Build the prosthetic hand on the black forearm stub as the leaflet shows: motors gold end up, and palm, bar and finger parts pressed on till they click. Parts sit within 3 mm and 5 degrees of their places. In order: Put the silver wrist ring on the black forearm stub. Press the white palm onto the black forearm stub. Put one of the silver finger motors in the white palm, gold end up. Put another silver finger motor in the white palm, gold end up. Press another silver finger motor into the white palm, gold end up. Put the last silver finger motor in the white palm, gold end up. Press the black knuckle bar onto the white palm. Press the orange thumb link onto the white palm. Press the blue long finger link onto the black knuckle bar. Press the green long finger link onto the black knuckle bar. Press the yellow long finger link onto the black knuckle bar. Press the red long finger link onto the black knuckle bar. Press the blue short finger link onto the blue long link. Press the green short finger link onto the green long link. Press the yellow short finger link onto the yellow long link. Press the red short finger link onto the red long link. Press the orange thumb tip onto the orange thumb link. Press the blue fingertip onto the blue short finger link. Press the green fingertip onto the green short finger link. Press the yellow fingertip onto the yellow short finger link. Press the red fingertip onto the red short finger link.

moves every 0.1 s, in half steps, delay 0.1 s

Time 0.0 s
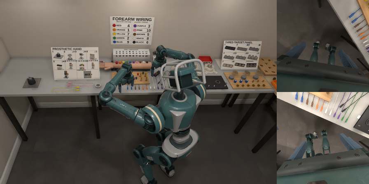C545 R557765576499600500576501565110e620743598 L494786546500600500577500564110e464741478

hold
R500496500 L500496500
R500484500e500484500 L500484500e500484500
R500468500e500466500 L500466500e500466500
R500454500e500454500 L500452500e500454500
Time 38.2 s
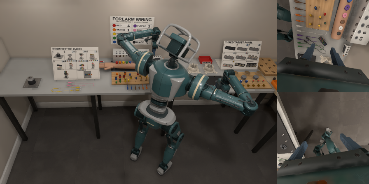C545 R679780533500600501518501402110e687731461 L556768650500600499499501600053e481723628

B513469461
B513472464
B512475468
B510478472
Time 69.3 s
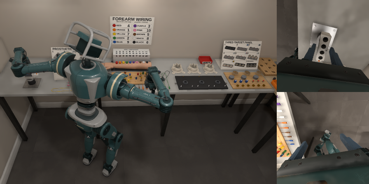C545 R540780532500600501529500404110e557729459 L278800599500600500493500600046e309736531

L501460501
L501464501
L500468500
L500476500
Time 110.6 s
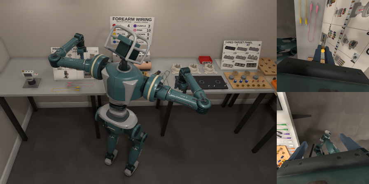C545 R598780534500600501530500405110e615731462 L392777624501600500495500600013e366730555

L410496480
L407498477
L407500474
L410500471
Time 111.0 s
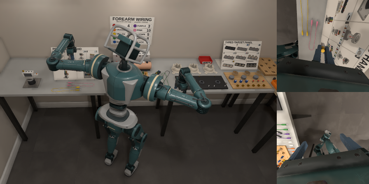C545 R598780534500600500530500405110e615731462 L372776619501600500495500600013e365731546

L414500470500498503500e502504470
L415502466
L414504464500498500500
L413502463
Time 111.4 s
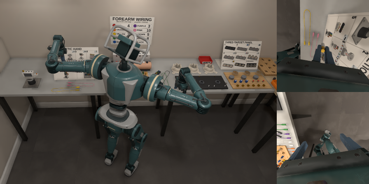C545 R598780534500600501530500405110e615731462 L354777612500600500494500600013e365731539

L413502465
L421502471e500502497
L431502476500498503500
L446502480
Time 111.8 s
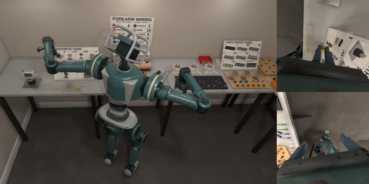C545 R598780534500600501530500405110e615731462 L336777605501600500494500600013e366730537

L459500484
L477500491
L493500499500500500500
L500500500
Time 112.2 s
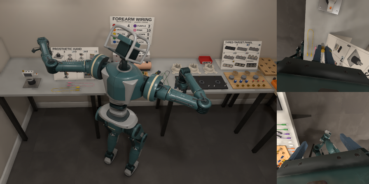C545 R598780534500600501530500405110e615731462 L329777603500600500493500600013e366730538

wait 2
B498503500
B495508500
B492515500
B488520500
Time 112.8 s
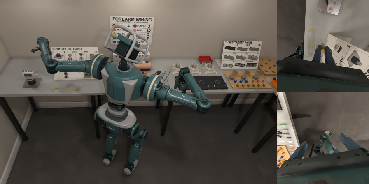C545 R596780534500600501530500405110e613731462 L327777603500600500493500600013e364730537

B485525500
B483529500
B481532501
B480534501
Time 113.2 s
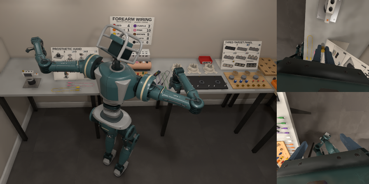C545 R584780533500600501530501405110e602731461 L315777602500600500493500600013e352730537

B479536500
B479536500
B479536500
B480534500
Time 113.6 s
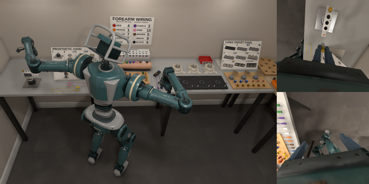C545 R567780533500600501530500405110e584731460 L298777601500600500493500600013e335730536

B481532500
B483529501
B485525500
B488519500
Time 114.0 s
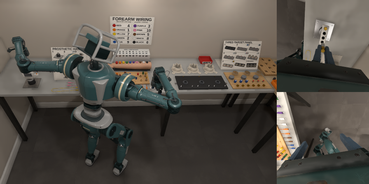C545 R550780532500600501530500405110e568731459 L281777600500600500493500600013e319730535

B492514500
B495508500
hold
hold
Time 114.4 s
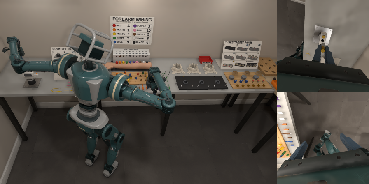C545 R543780531500600501530500405110e561731459 L274777599500600500493500600013e311730534

hold
hold
hold
hold
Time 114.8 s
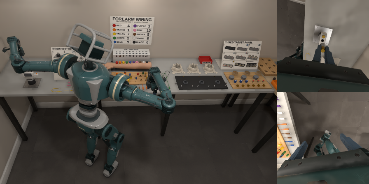C545 R543780531500600501530500405110e561731459 L274777599500600500493500600013e311730534

hold
L500504500
L501510499
L503518500
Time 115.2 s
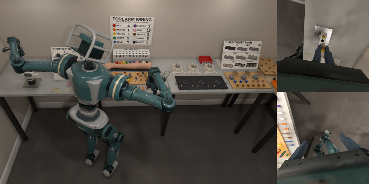C545 R543780531500600501530500405110e561731459 L274778599500600500493500600013e311730534

L503522500
L503526500
L504526499
L504526499
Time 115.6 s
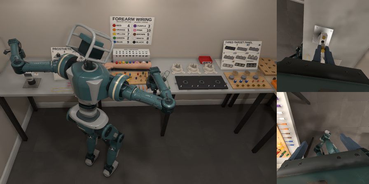C545 R543780531500600501530500405110e561731459 L275783599500600500493500600013e311731533

L501524499
L500520500
L500512500
L500506500
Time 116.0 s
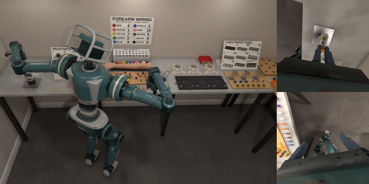C545 R543780531500600501530500405110e561731459 L275788599500600500493500600013e311732533

hold
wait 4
L500502500
L500504500
L499506501
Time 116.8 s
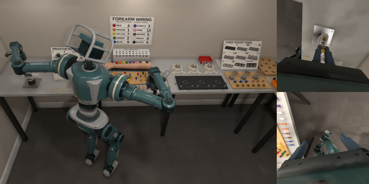C545 R543780531500600501530500405110e561731459 L275788599500600500493500600013e311732533

L499508501
L501510501
L501510501
L500510500
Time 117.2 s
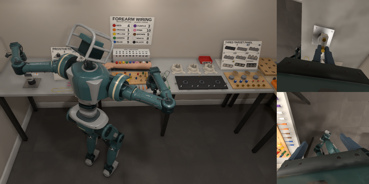C545 R543780531500600501530500405110e560731459 L275790599500600500493500600013e311733533

L500510500e500510500
L497512500
L497510500
L497510500
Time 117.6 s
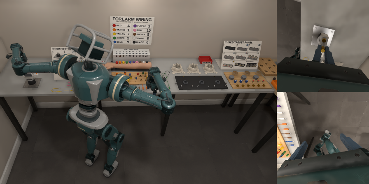C545 R543780531500600501530500405110e561732459 L275792599501600500493500600013e311734533

L497512500
L497512500
L497512500
L497510500
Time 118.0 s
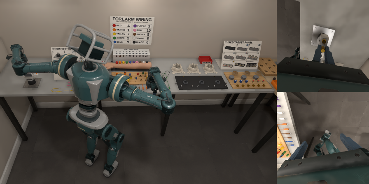C545 R543780531500600501530500405110e561732459 L275794599501600500493500600013e311735534

L497508500
L497506500
hold
L497502500
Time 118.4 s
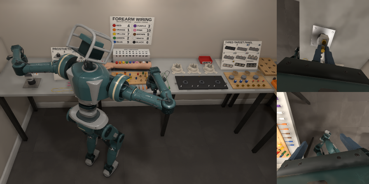C545 R543780531500600501530500405110e561732459 L275796599501600500493500600013e311735534

hold
hold
L497502500500500500516
hold
L500500500
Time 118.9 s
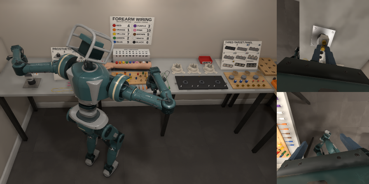C545 R543780531500600501530500405110e561732459 L275797599501600500493500600022e311735534

hold
hold
hold
L500484500
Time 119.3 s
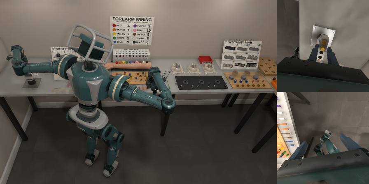C545 R543780531500600501530500405110e561732459 L275796599501600500493500600029e311735534

L504466501
L517450503500500500505
L534444509e501488490
L561458516
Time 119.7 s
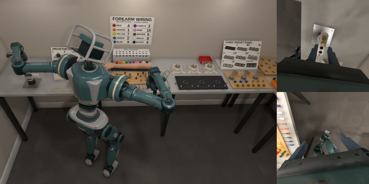C545 R543780531500600501530500405110e561732459 L277788600500600500493500600034e311733533

L583478522500500500497
L592490522e500498494
L593492523
Re500498500 L595494525e500504508
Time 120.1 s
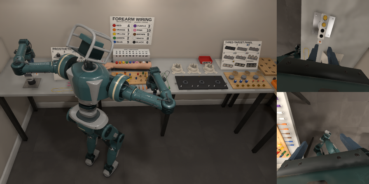C545 R543780531500600500530500405110e561731459 L294784604500600500493500600031e311731531

L595496525
L593498526
L592496525e497502528
L596496523
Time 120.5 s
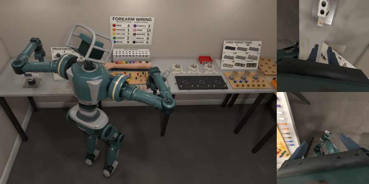C545 R543780531500600500530500405110e561731459 L314783609500600500493500600031e311731533

L596496523
L595498525
L590498526e498504558
L590498526
